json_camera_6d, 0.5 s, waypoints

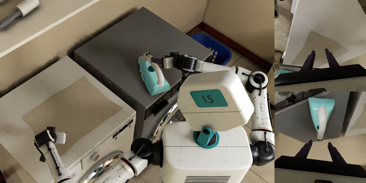R 115 -167 1891, -46 -17 87, -88 18 -44, 70. L -374 203 1720, -4 6 100, -100 -7 -3, 46. Camera 1567, 7 -62 -78
{"right": {"position": [0.115, -0.167, 1.891], "rotation": [0.081, 0.970, 0.229, -0.883, 0.176, -0.436], "gripper": 0.070}, "left": {"position": [-0.374, 0.203, 1.720], "rotation": [-0.064, 0.996, -0.059, -0.997, -0.066, -0.032], "gripper": 0.046}}

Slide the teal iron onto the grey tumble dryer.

{"right": {"position": [0.077, -0.156, 1.969], "rotation": [0.086, 0.969, 0.230, -0.879, 0.183, -0.441], "gripper": 0.070}, "left": {"position": [-0.374, 0.203, 1.720], "rotation": [-0.064, 0.996, -0.059, -0.997, -0.066, -0.031], "gripper": 0.046}}
